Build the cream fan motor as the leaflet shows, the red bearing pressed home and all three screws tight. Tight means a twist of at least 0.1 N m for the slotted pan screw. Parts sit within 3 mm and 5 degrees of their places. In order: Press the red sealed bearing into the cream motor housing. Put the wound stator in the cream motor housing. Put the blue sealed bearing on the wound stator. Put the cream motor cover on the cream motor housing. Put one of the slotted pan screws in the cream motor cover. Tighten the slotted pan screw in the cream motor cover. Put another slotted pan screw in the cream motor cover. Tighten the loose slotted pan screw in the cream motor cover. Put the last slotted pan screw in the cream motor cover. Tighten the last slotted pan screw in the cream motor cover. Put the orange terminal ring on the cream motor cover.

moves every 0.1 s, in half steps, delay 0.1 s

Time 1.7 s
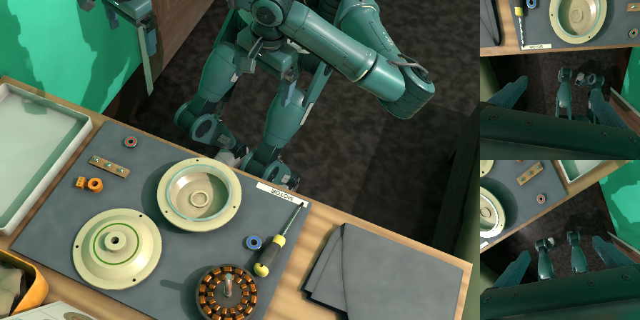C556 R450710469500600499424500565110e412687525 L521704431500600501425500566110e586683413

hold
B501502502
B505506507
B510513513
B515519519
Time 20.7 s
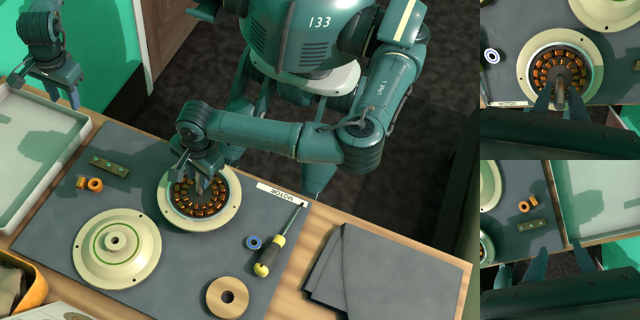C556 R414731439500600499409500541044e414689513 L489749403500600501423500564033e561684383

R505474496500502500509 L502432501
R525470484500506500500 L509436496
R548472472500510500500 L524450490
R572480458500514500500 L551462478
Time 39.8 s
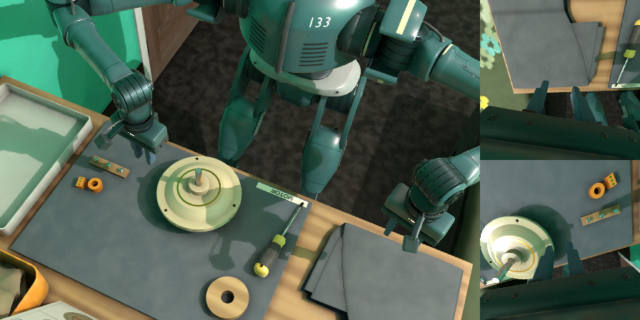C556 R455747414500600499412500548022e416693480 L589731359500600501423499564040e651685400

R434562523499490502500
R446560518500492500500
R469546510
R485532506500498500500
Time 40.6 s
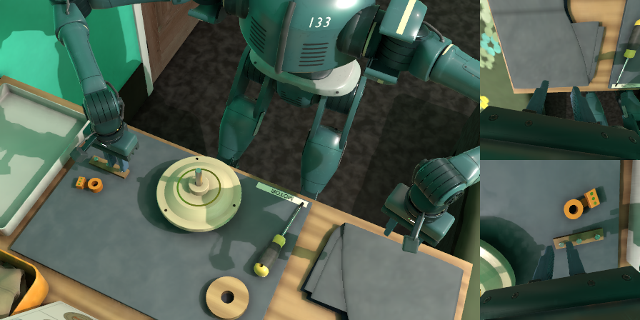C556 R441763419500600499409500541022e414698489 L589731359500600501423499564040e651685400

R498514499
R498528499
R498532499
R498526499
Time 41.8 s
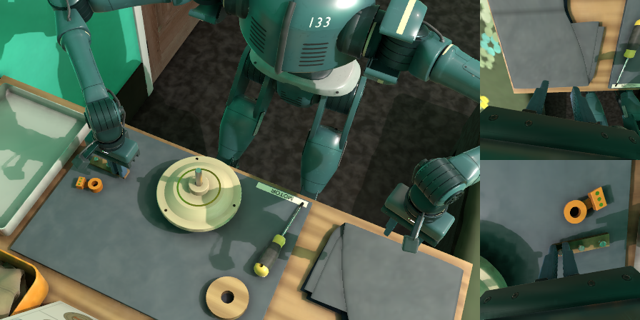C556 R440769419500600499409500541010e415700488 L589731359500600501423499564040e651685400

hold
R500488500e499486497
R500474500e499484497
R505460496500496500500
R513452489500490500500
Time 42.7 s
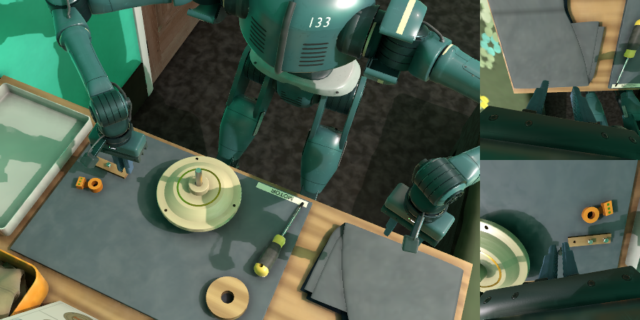C556 R448755411500600499403500525010e416696481 L589731359500600501423500564040e651685400

R565476433500460500500
R565480433499460502500
R564488435500464500500
R561494440498470499500
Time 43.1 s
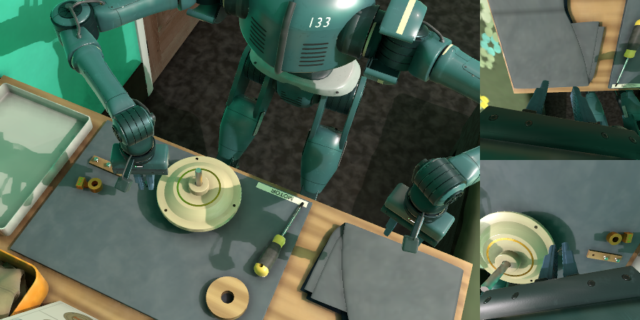C556 R462750397500600500400500495010e423694463 L589731359500600501423500564040e651685400

R547500453498480499500
R533506466498488499500
R517516482500494500500
R505520496
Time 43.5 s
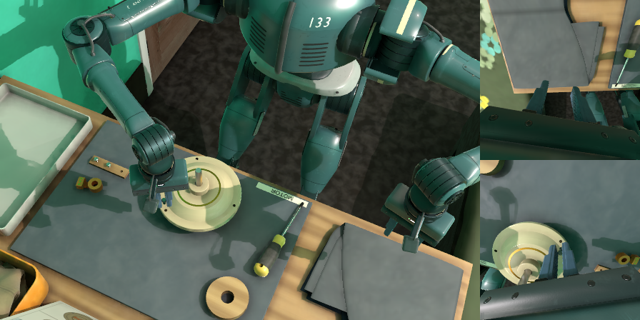C556 R471751387501600500402501482010e431694451 L589731359500600501423500564040e651685400

R500514500
hold
hold
hold
R497508501
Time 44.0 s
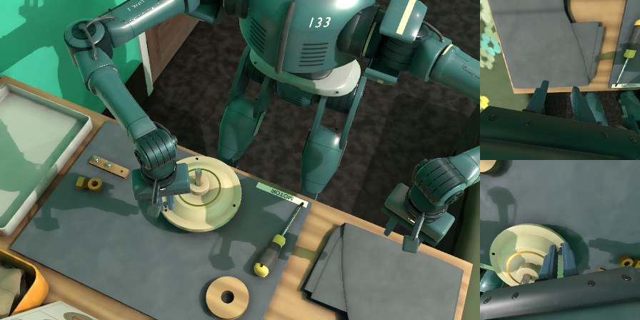C556 R471753387500600500402500481010e432696450 L589731359500600501423500564040e651685400

R496518503
R496520503e499504502
R499518502e500500500
R499518502
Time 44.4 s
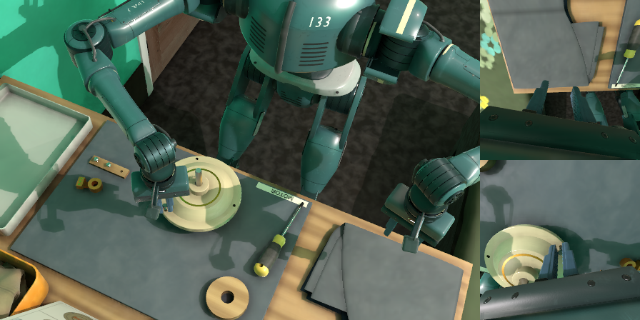C556 R471756387500600500402500481010e431697451 L588730359500600501423499564040e651685400

R500514500
R500508500
hold
hold
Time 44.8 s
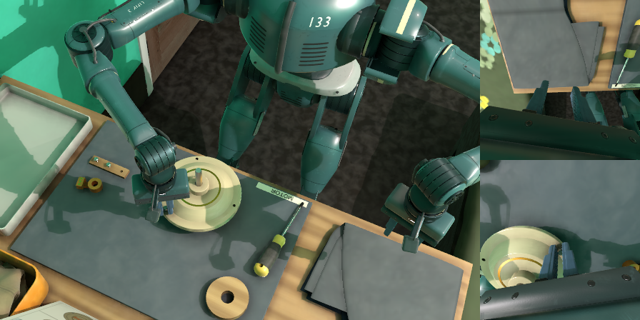C556 R471759387500600500402500481010e431697451 L589731359500600501423499564040e651685400

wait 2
R500502500
R500504500
R500504500
R500504500
R498504499
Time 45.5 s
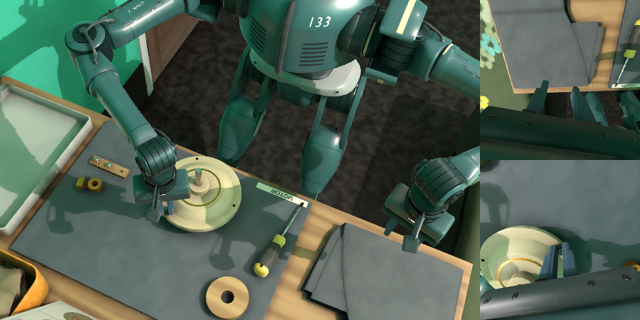C556 R471760388500600500402500481010e431698451 L589731359500600501423499564040e651685400

R498504499
R500500500
R501500498
hold
hold
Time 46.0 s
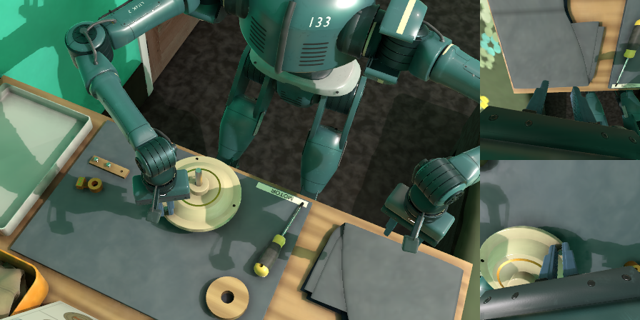C556 R471760388500600500402500481010e431698451 L589731360500600501423500564040e651685400

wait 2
R497500498499548502500
R494500499499598502500
R494500499499620502500
R495500502500620500500
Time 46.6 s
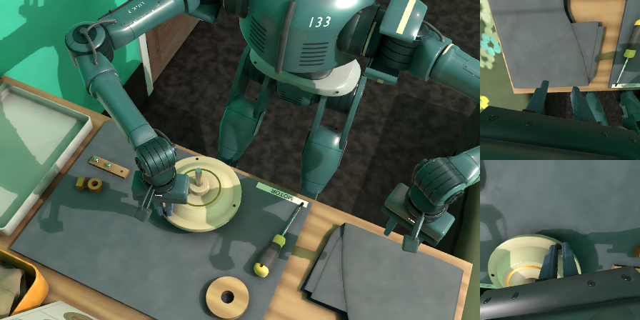C556 R470760388500600500401500517010e431698451 L589731360500600501423500564040e651685400

R496500503500620500500
R498502503500620500500
R500502504499622502500
R502502505500620500500
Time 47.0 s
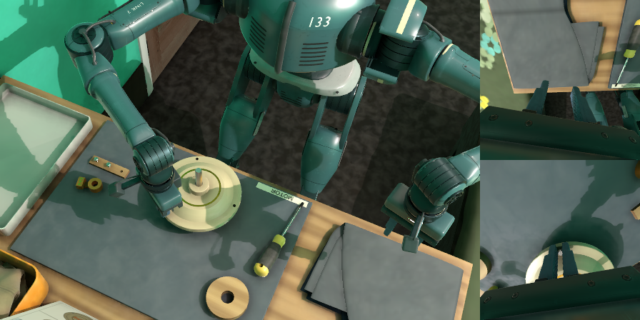C556 R469760388499600500452500588010e431700452 L588731360500600501423500564040e651685400

R503502504500622500500
R504502505500610500500
R503500502500570500500
R503498499498526499500
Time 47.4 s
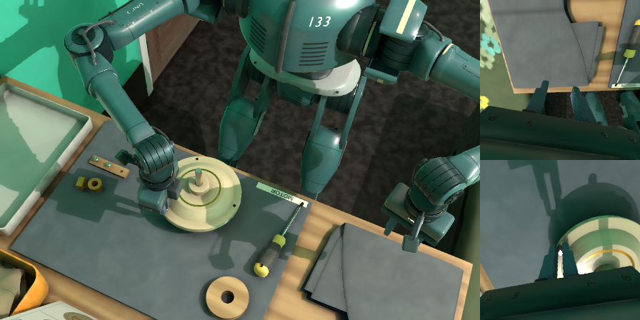C556 R469760390499600501536500593010e430701453 L589731360500600501423500564040e651685400

hold
R504496497
hold
hold
R503496495498450499514
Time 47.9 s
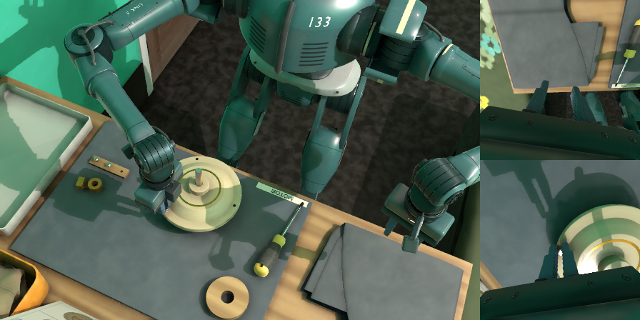C556 R469760390499600501546500589010e430701453 L588731359500600501423500564040e651685400

R501496494498400499504
R502496492498380499500
R499500493500380500500
R501500494500384500500
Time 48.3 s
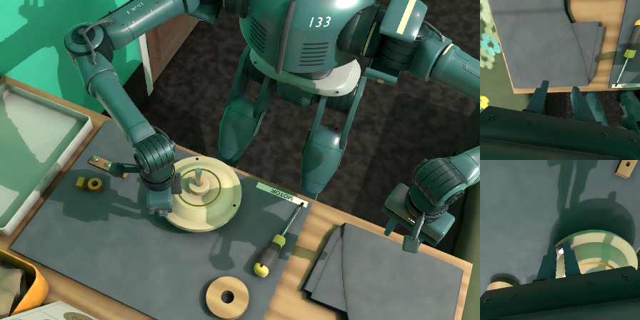C556 R469759388499600499468500595014e431700452 L589731359500600501423500564040e651685400

R503500495500380500500
R505500496500382500500
R505500496500380500500
R505500498500382500500
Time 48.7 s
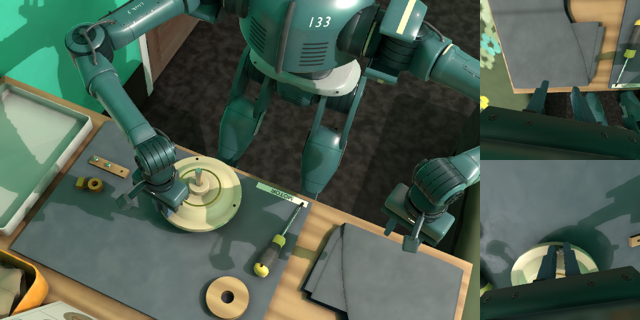C556 R470759387500600499410500544014e431699451 L589731359500600501423500564040e651685400

R505500498500398500494
R503500499500480500500e502494497
R497500501500570500500
R496502503500610500500
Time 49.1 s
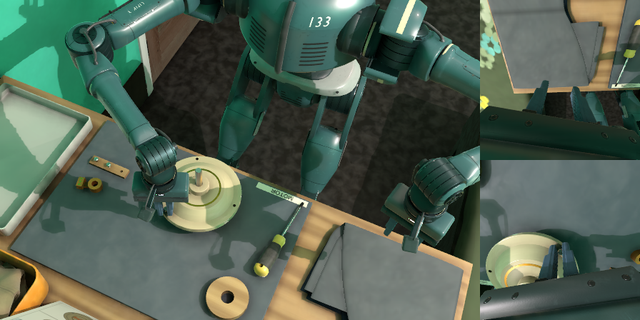C556 R471759387500600499400500507010e431698451 L588731359500600501423500564040e651685400

R496502503500620500497
R498502503501620498500
R500502504501620498500
R502502505500618500500
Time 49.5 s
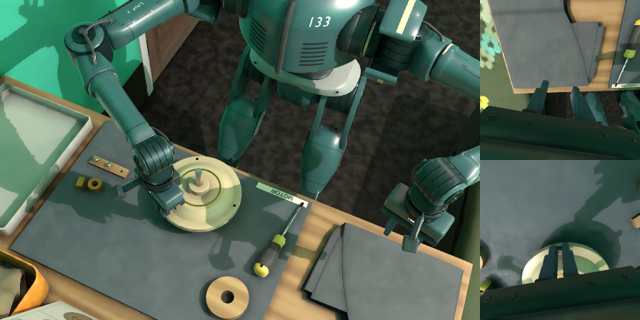C556 R469759388499600500443500582010e431699452 L588731360500600501423500564040e651685400

R504502505500618500500
R504502505500620500500
R505502503500604500504
R505502498498520499500
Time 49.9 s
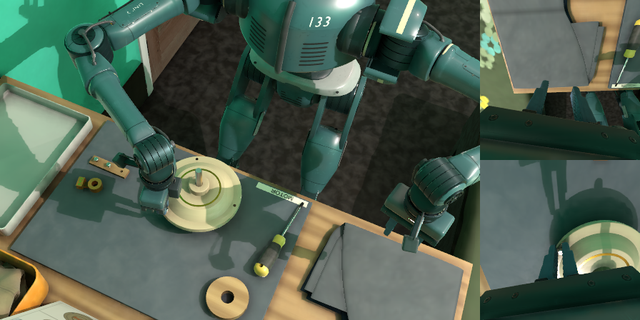C556 R469759389499600501527500596010e431701452 L588731360500600501423500564040e651685400

R500500496498430499500
R497500496500390500500
R500500496501382498500
R503500495501382498500
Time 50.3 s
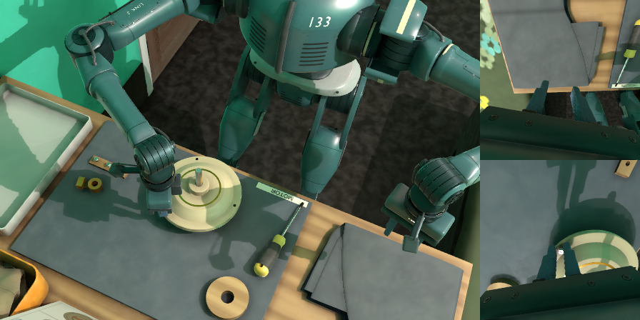C556 R470760389499600500479500598014e431701452 L589731359500600501423500564040e651685400

R503500495498380499500e503490495
R503500495498382499500
R505500496500382500500
R505500498500382500500
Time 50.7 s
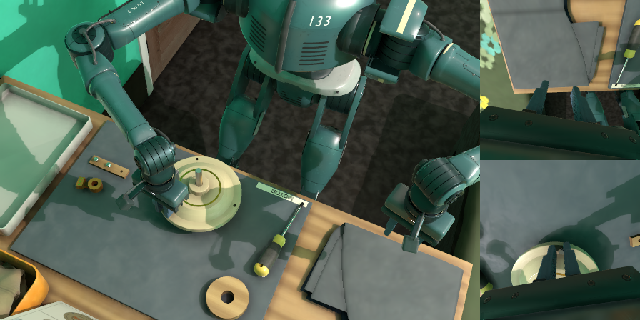C556 R470760387500600499410500544014e431699451 L589731359500600501423500564040e651685400

R505500498500398500494
R500500500500480500500
R497500501500568500500
R495500502500610500500
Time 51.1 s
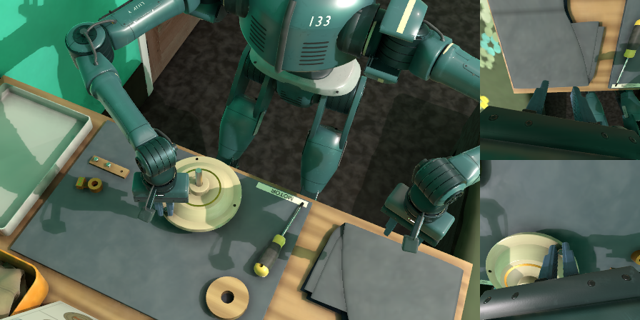C556 R471760387500600499400500507010e432698451 L589731359500600501423499564040e651685400

R496500503500618500497
R497500505500618500500
R497500505500618500500
R500500504502620501500
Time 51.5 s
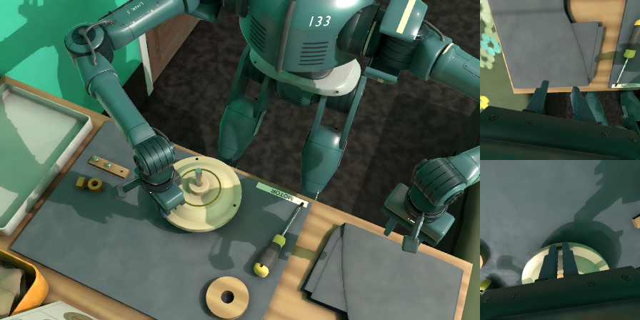C556 R469760388499600499442500581010e431700452 L588731359500600501423500564040e651685400

R502500505500620500500e500502500
R504500505500620500500
R504500505500604500504
R503500499498520499500
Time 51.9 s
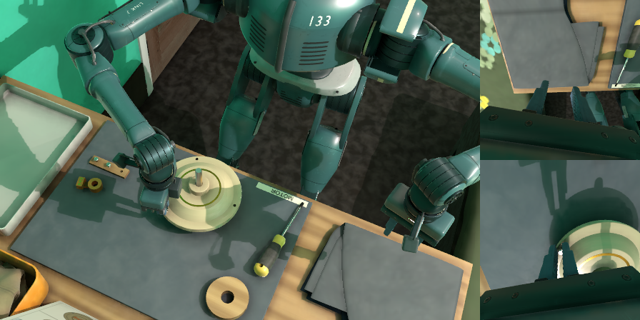C556 R469760390499600501527500596010e431700452 L588730360500600501423500564040e651685400

R501500494498430499500
R499502493500388500500
R501500494500380500500
R502500497500380500500
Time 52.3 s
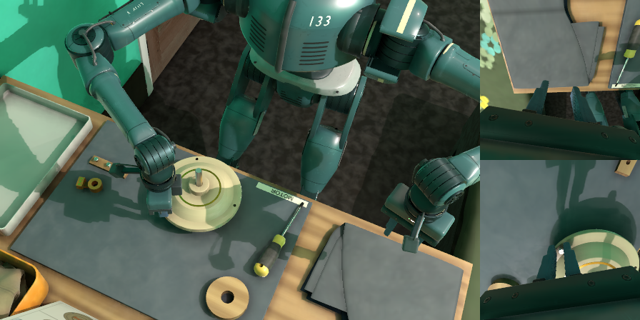C556 R470760388499600500478500598014e431700452 L589731359500600501423499564040e651685400

R502500497500382500500
R503500495501382498500
R505500496501380498500
R506500497498382499500
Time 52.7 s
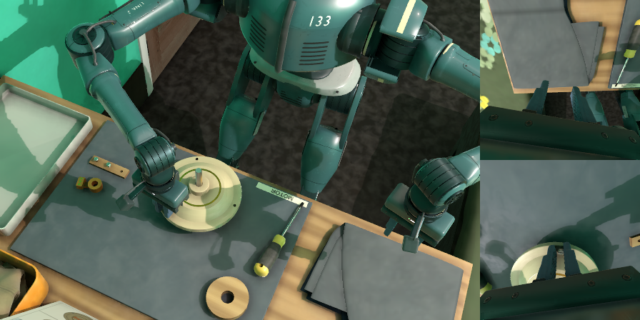C556 R470760387500600500410500544014e431699451 L589731359500600501423499564040e651685400

R505500498498398499494
R500500500500480500500
R497500501502568501500
R495500502502610501500e499500502
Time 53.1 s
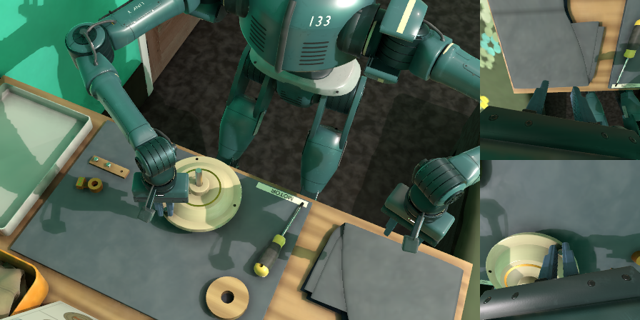C556 R471760387500600499400500507010e431699451 L589731359500600501423499564040e651685400

R495500504500618500497
R497500505500622500500
R499500506500618500500
R502500505500620500500
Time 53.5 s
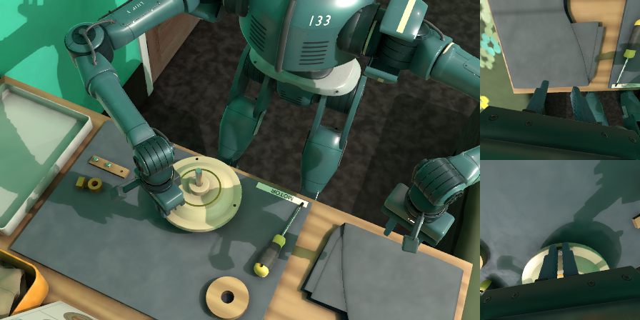C556 R469760388499600500442500582010e431699452 L588731359500600501423500564040e651684400

R502500505500620500500
R504500505500620500500
R505500503500602500504
R504500500501520498500
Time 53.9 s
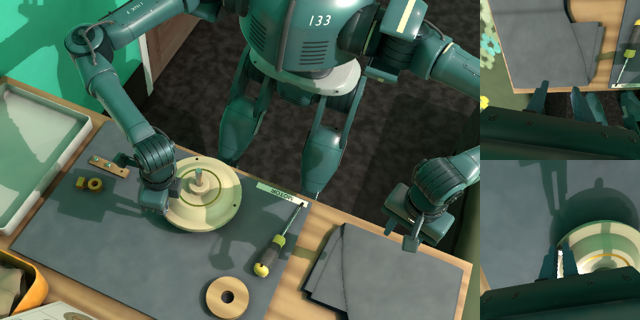C556 R469760390499600500527500596010e431701453 L588731360500600501423500564040e651684400

R503500495499430497500
R498502495498390499500
R498500495500382500500
R501500494500380500500
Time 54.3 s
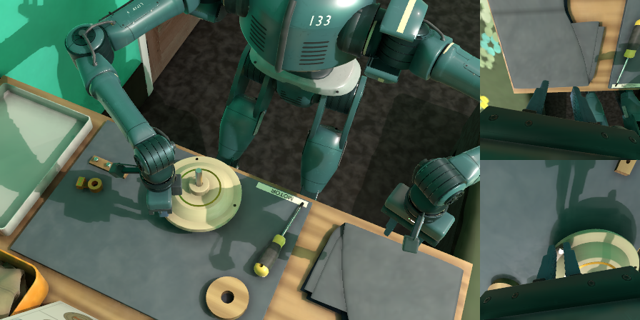C556 R470760389499600500479500598014e431701452 L589731359500600501423500564040e651684400

R504500493500378500500
R505500496500382500500e499486497
R504500497500382500500
R505498498500380500500
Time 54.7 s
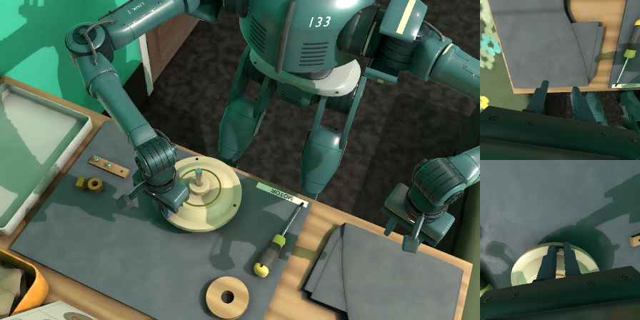C556 R470760387499600499411500545014e431699451 L589731359500600501423500564040e651685400

R505498498501396498494
R500502500500478500500
R497502501500568500500
R495502502500610500500
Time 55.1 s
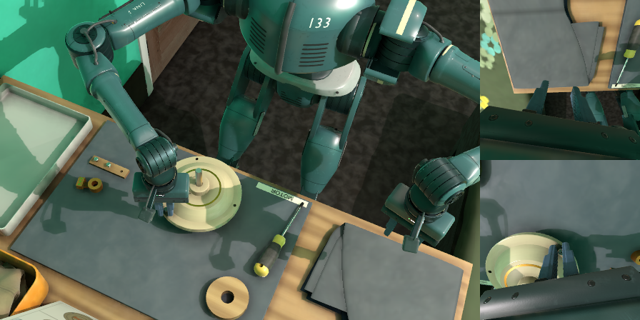C556 R471760387500600499400500507010e432698451 L589731359500600501423500564040e651685400

R495502504500620500500
R497502505500622500497
R497502505500620500500
R499502506500618500500
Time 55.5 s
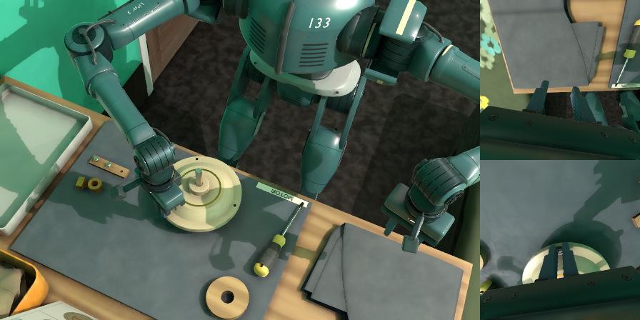C556 R469760388499600499442500582010e431699452 L588731359500600501423500564040e651685400

R502502505500620500500
R503502506500618500500
R504502505500610500500
R503502502501568498500
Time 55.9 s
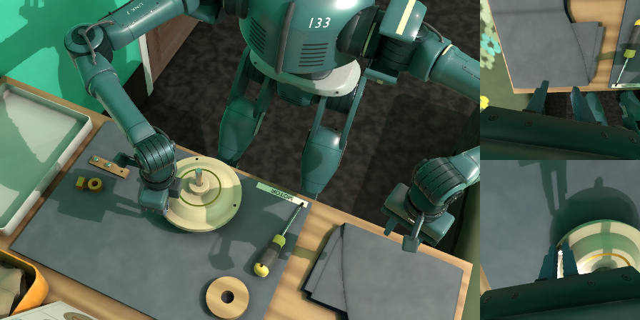C556 R469760390499600500536500593010e430701453 L588731360500600501423500564040e651685400

R503502499501524498500
hold
hold
R503502495498450499504
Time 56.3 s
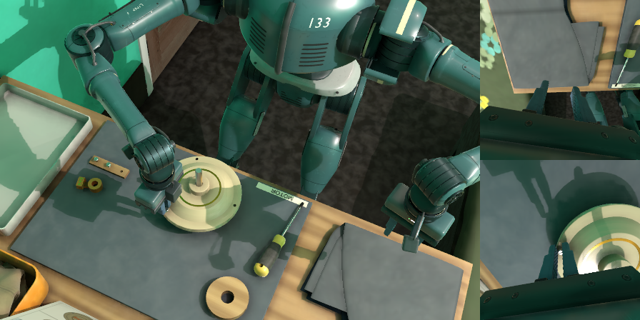C556 R469760390499600501547500588010e430701452 L589731360500600501423500564040e651685400

R501502494498400499500
R498502495500380500500
R499500493500378500500
R502500492498382499500e503488495
